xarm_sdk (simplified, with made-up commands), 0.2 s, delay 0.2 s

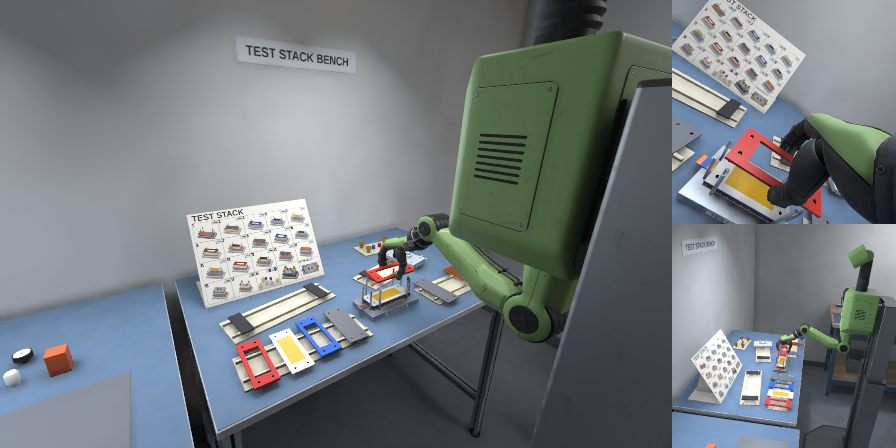R 475 -142 124, 16 1 -99, 99 3 16, 53, tips 15 13 124, 23 81 125, 6 81 125, -10 43 56. Base. Camera -167 426 559, 82 -47 -32, -50 -87 1
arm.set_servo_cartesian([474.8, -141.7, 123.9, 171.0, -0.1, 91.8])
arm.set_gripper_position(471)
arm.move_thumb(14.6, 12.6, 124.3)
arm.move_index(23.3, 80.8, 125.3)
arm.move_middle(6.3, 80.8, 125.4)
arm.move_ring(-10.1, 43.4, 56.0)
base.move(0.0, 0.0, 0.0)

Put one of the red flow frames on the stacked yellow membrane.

arm.set_servo_cartesian([479.2, -132.0, 111.3, 171.4, -0.5, 92.6])
arm.set_gripper_position(340)
arm.move_thumb(15.0, 27.7, 122.3)
arm.move_index(23.3, 73.9, 125.2)
arm.move_middle(5.6, 72.7, 123.9)
arm.move_ring(-10.0, 43.5, 56.0)
